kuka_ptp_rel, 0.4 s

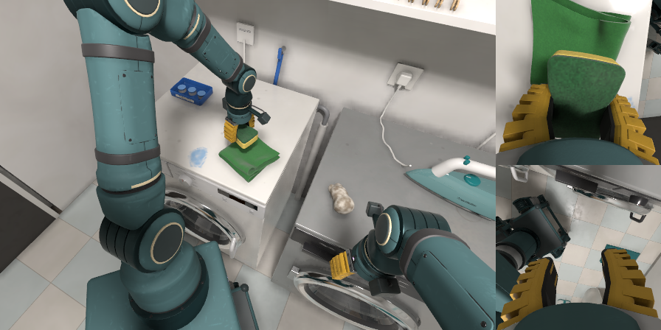R joints -16 30 19 117 -34 51 -12, 426 10 170, 0 0 -100, 94 -34 0, 51. L joints 43 10 -1 120 -24 37 -90, 331 487 114, 0 0 -100, -89 -45 0, 50. Torso joints 104. Camera 179 -33 687, 19 55 -81, 95 -31 1

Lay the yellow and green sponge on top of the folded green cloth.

R: PTP_REL {A1 0.12, A2 -0.17, A3 0.01, A4 0.17, A5 0.02, A6 -0.09, A7 -0.09}
R: GRIP(49.8)
L: PTP_REL {A1 -3.06, A2 8.62, A3 -1.10, A4 0.70, A5 -5.50, A6 -7.91, A7 6.70}
L: GRIP(46.3)
